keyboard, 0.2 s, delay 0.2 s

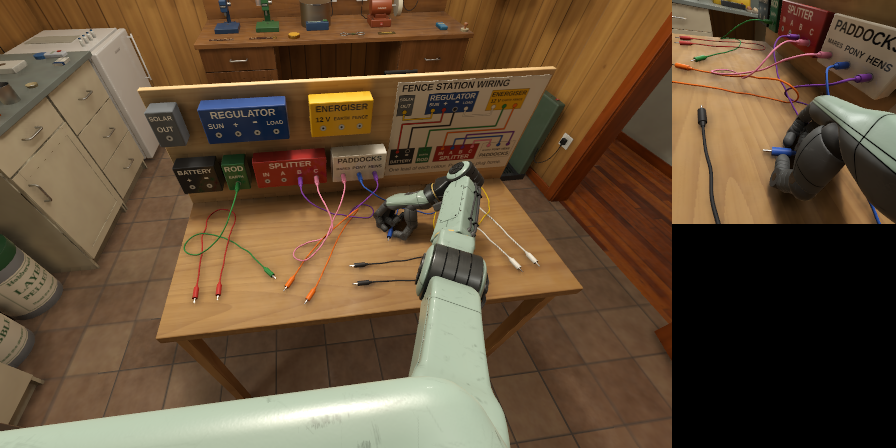R 159 685 575, -23 92 -30, -79 0 62, 7, tips 23 37 128, 24 74 130, 8 53 89, -14 49 80. Base. Head 83 48. Camera 682, 0 74 67, 100 0 0

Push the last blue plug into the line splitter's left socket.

> x6 thumb 1 2 0 index 0 -3 0
